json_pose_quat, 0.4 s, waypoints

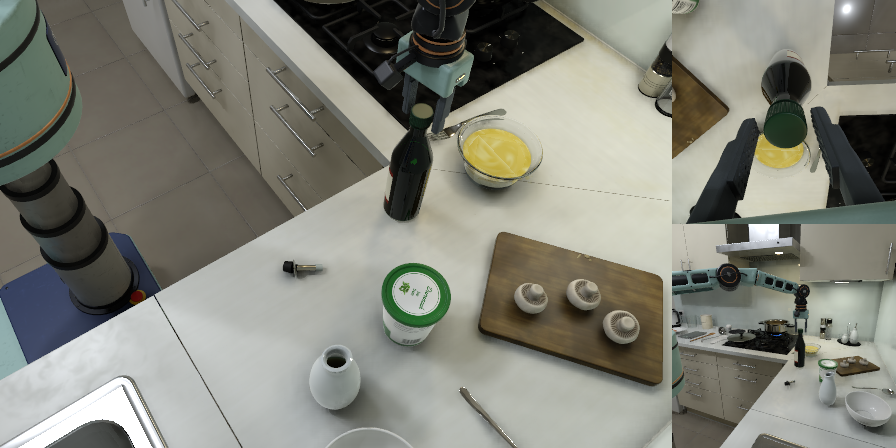R 534 -593 219, 1 -2 -100, -15 99 -2, 45. Camera 95 -973 794, 34 44 -83, 82 -58 3
{"arm": {"position": [0.534, -0.593, 0.219], "rotation": [0.003, -0.075, 0.997, -0.010], "gripper": 0.045}}

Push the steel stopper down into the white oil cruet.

{"arm": {"position": [0.521, -0.593, 0.267], "rotation": [0.013, -0.125, 0.992, -0.011], "gripper": 0.044}}
